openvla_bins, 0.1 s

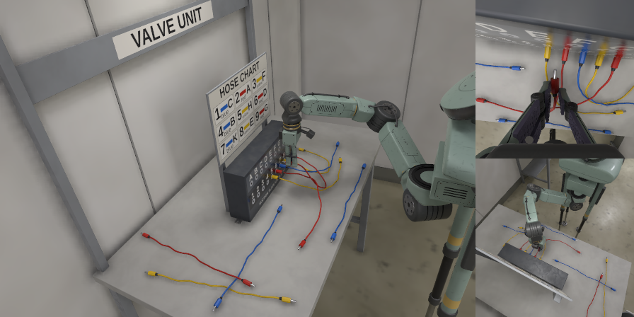R 215 7 1374, 10 83 55, 37 -54 76, 14. Base. Camera 934, -11 -83 -54

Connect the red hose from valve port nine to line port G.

130 118 136 128 133 132 0 128 128 128
